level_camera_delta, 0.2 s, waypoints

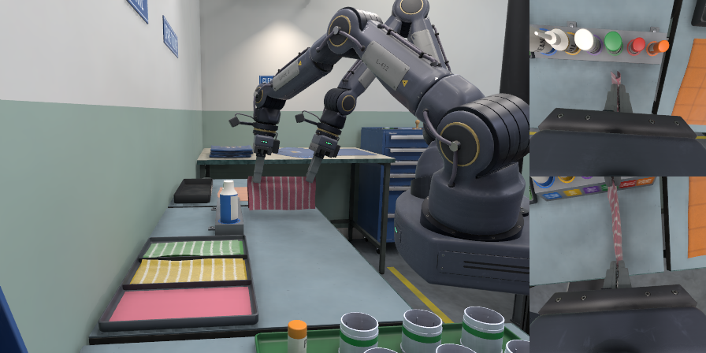R 127 180 1081, -35 94 -3, -7 0 100, 2. L -20 181 1076, -15 99 -1, -6 0 100, 2. Base. Camera 291, 0 16 99, 100 0 0

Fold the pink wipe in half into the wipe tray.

R510470430501501500501 L510470430499500500498 B501500500
